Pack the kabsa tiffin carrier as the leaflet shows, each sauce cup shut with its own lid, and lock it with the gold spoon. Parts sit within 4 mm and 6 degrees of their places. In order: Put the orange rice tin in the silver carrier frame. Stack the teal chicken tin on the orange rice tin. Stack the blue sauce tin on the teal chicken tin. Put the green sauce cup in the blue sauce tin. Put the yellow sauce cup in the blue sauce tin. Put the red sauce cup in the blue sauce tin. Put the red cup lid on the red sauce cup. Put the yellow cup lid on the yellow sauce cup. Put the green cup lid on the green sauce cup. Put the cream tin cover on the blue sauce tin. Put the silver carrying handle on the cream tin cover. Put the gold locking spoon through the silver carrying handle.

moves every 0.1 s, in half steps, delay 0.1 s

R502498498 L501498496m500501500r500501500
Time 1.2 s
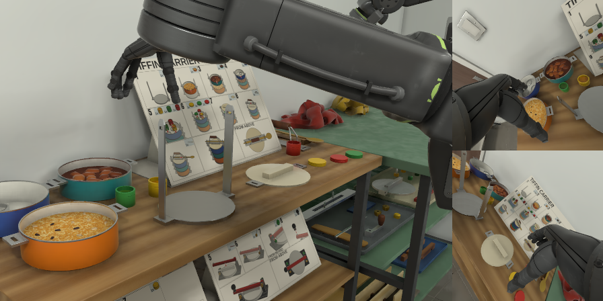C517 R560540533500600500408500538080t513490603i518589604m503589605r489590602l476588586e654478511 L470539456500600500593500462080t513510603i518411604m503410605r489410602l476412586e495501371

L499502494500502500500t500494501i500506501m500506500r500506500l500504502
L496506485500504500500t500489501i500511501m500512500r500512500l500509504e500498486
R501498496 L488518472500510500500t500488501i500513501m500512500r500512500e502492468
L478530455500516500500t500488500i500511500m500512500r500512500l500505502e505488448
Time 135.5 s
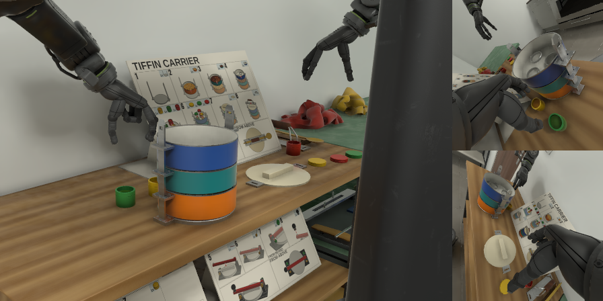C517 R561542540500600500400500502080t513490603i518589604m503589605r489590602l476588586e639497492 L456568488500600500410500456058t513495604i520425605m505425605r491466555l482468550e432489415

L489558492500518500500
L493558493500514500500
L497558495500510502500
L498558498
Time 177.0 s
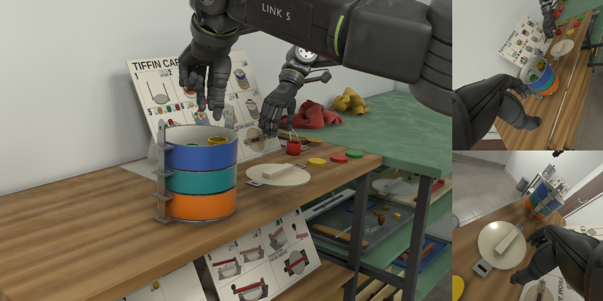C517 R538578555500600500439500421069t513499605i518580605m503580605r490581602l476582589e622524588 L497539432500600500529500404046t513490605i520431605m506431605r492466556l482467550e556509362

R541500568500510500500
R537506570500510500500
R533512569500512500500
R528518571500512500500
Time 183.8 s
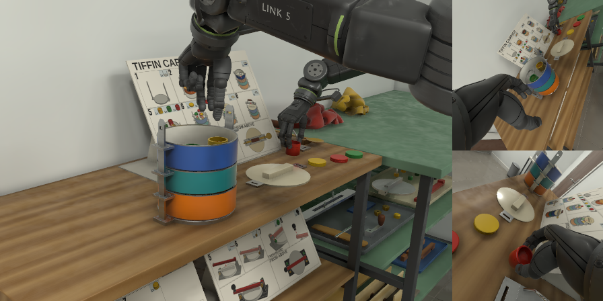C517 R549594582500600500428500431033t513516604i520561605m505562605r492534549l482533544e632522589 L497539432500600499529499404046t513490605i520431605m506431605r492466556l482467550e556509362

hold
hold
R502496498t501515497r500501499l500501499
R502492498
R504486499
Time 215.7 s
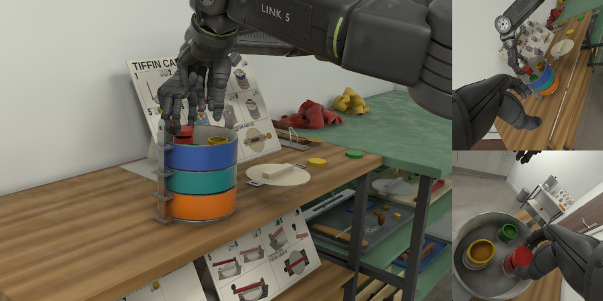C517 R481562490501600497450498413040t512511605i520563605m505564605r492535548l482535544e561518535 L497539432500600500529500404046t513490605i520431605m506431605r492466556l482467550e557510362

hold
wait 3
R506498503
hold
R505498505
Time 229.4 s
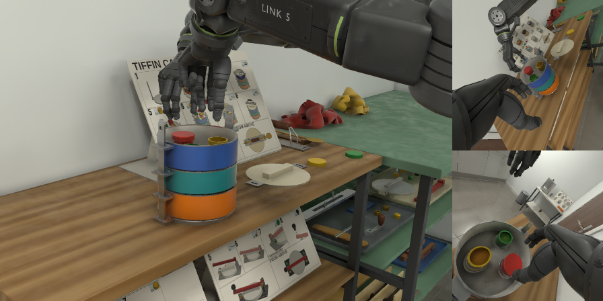C517 R482553490502600495450497413054t513506604i520573605m505573605r492534556l483533550e561515538 L497539432500600500529500404046t513490605i520431605m506431605r492466556l482467550e557509362

R561460551502496502500
R576476563502496502500e545510597
R585486569502496502500e554500605
R587490571502496500500
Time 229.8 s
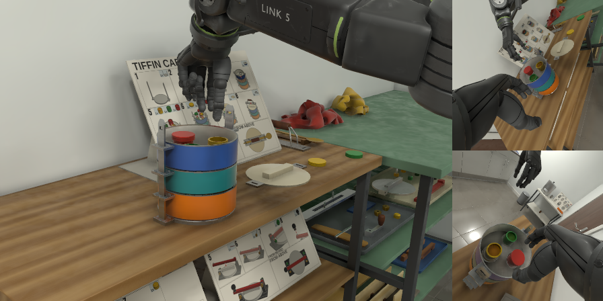C517 R490545497501600496451497413054t513506604i520573605m505573605r492534556l483533550e566515551 L497539432500600500529500404046t513490605i520431605m506431605r492466556l482467550e557509362

R585494571502494500500e562492590
R583502570502494500500
R581508570502494500500
R581518570502494500500
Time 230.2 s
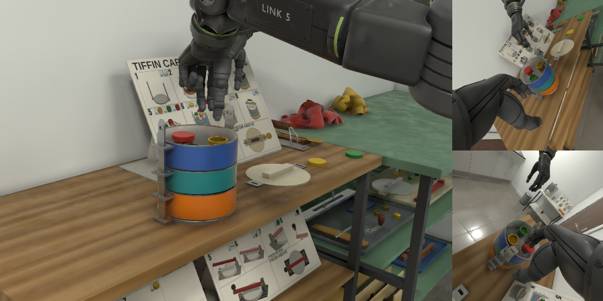C517 R504544508499600497454497411054t513506604i520573605m505573605r492534556l483533550e577514567 L497539432500600500529500404046t513490605i520431605m506431605r492466556l482467550e557510362

R581526568500492500500
R579536568500492498500
R579542568500490498500
R577544569500490498500
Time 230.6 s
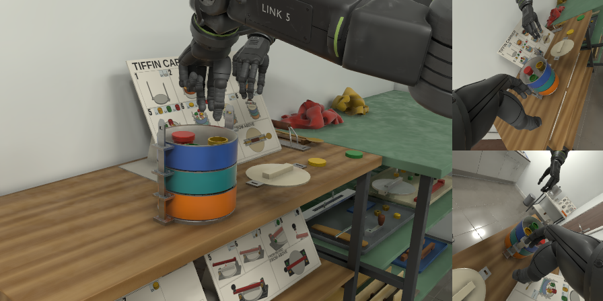C517 R519549521498600498457498410054t513506604i520573605m505573605r492534556l483533550e590516578 L497539432500600500529500404046t513490605i520431605m506431605r492466556l482467550e557510362

R575544569500490498500
R573544567500492498500
R574546563500492498500
R572548563500492500500
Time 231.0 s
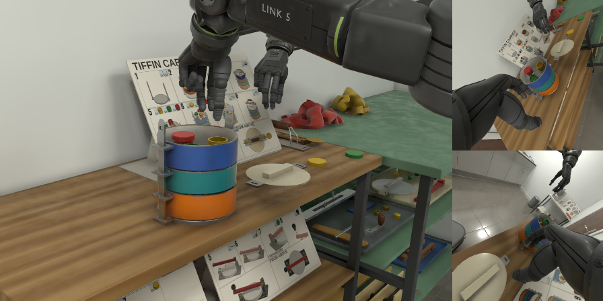C517 R529555531499600498462498408054t513506604i520573605m505573605r492534556l483533550e604517585 L497539432500600500529500404046t513490605i520431605m506431605r492466556l482467550e556510362

R572550561498492500500
R574550565500492498500
R575548567500492498500
R573548571500490498500
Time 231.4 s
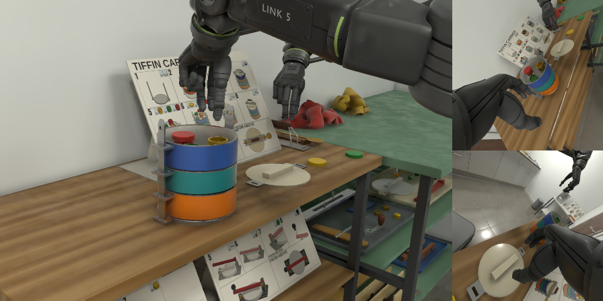C517 R543565543499600498466498406054t513506604i520573605m505573605r492534556l483533550e617515590 L497539432500600500529500404046t513490605i520431605m506431605r492466556l482467550e556510362

R573550571500490500500
R567556566
R561564557500494500500
R550570547
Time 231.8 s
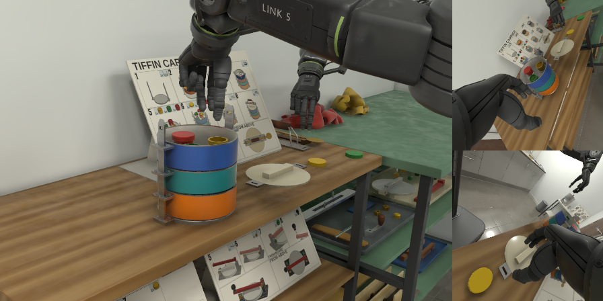C517 R555574554499600497471497404054t513506604i520573605m505573605r492534556l483533550e628511592 L497539432500600500529500404046t513490605i520431605m506431605r492466556l482467550e556510362

R537572538
R528568528
R520560519
R516548512
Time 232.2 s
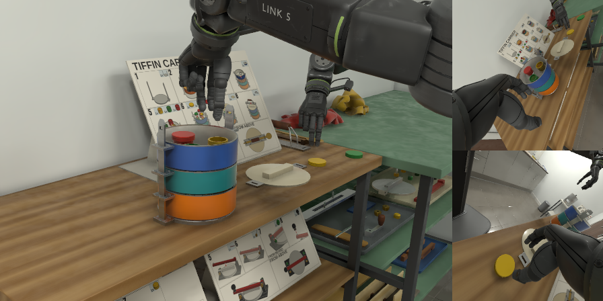C517 R561586561499600497472497404054t513506604i520573605m505573605r492534556l483533550e632512592 L497539432500600500529499404046t513490605i520431605m506431605r492466556l482467550e556510362

R511534508
R507518505502500500500
hold
hold
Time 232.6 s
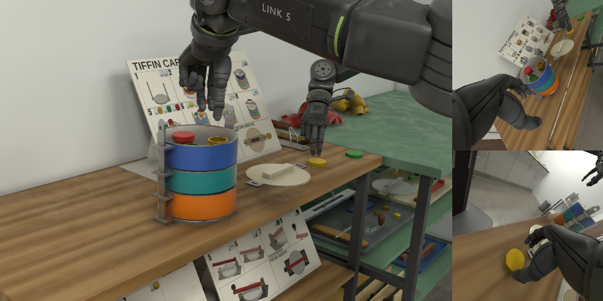C517 R562591562499600497472497404054t513506604i520573605m505573605r492534556l483533550e632514592 L497539432500600500529499404046t513490605i520431605m506431605r492466556l482467550e556510362

R502500498
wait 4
R501498496
hold
hold
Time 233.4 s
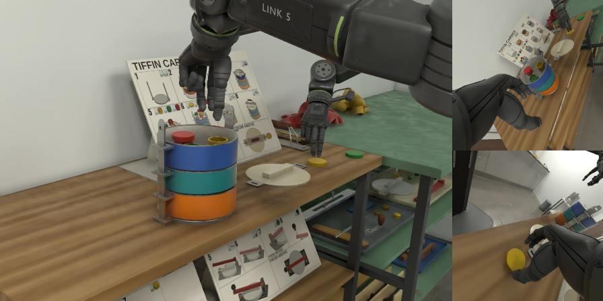C517 R563592562499600498472498404054t513506604i520573605m505573605r492534556l483533550e632514592 L497539432500600499529499404046t513490605i520431605m506431605r492466556l482467550e556510362

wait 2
R500502498t500498500i500502500m500502500
R500506498
R502510498
R503514496
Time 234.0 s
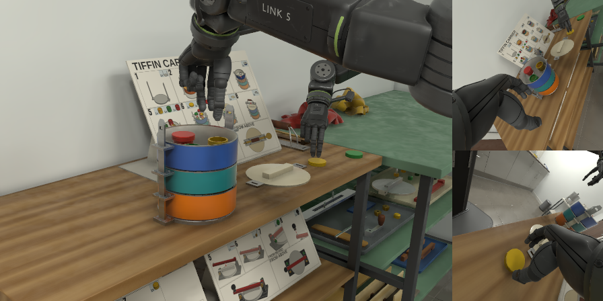C517 R562592562499600498472498404056t513505604i520574605m506574605r492534556l483533550e631515592 L497539432500600500529499404046t513490605i520431605m506431605r492466556l482467550e556510362

R505516497
R503518496
R502518498
R502518498
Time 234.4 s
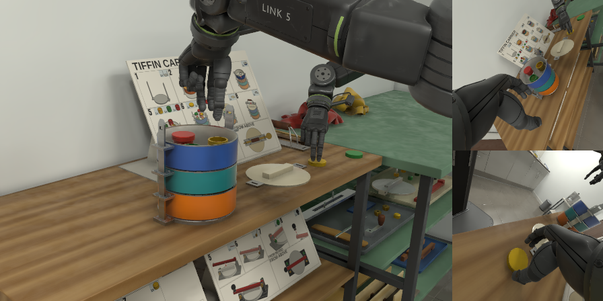C517 R563595561500600498472498404058t513504604i520574605m506575605r492534556l483533550e631516591 L497539432500600500529499404046t513490605i520431605m506431605r492466556l482467550e556510362

R502518498
R503518496
R502514498
R504510499
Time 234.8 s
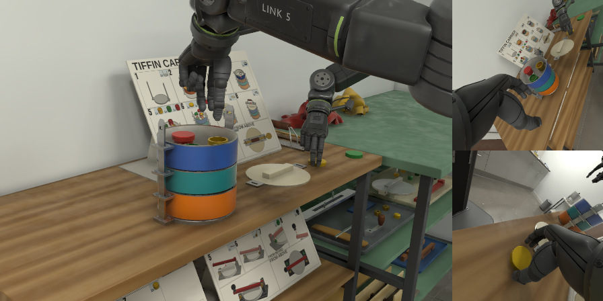C517 R563598561500600498472498404058t513504604i520574605m506575605r492534556l483533550e630518591 L497539432500600500529499404046t513490605i520431605m506431605r492466556l482467550e556510362

hold
hold
R502504500
hold
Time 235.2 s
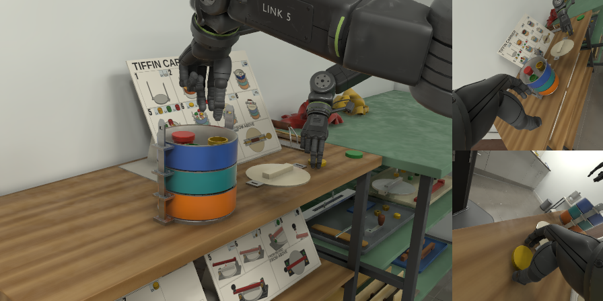C517 R563599561499600498472498404058t512504604i520574605m506575605r492534556l483533550e630518591 L497539432500600500529500404046t513490605i520431605m506431605r492466556l482467550e556510362

Rt501500501
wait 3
Rt500503500i500495500m500495500
hold
Ri500495500m500495500
Rt500504500i500495500m500495500
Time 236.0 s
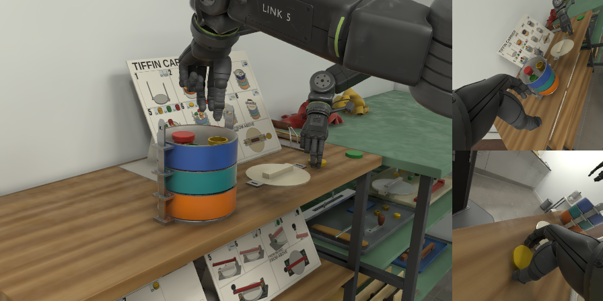C517 R563599561500600499472499404054t512504605i520571605m506571605r492534556l483533550e630518591 L497539432500600500529500404046t513490605i520431605m506431605r492466556l482467550e556510362

Ri500495500m500495500
Rt500504500i500495500m500495500
Rt500505500i500495500m500495500
Ri500495500m500495500
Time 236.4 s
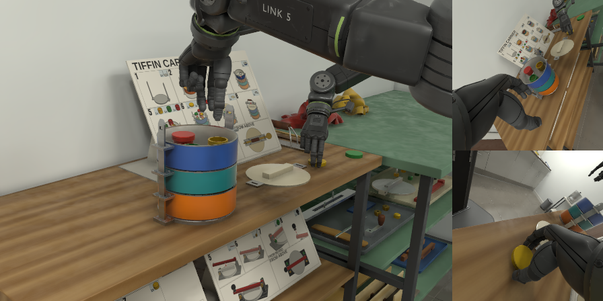C517 R563599561500600499472499404048t512505605i520565605m505566605r492534556l483533550e630518591 L497539432500600500529500404046t513490605i520431605m506431605r492466556l482467550e556510362

Ri500495500m500495500
Rt500506500i500495500m500494500
Rt500502500i500499500m500499500
Rt501511500i500497499m500496499r500500499l500500499
Rt501520498i499494498m500493497r500500497l500500498
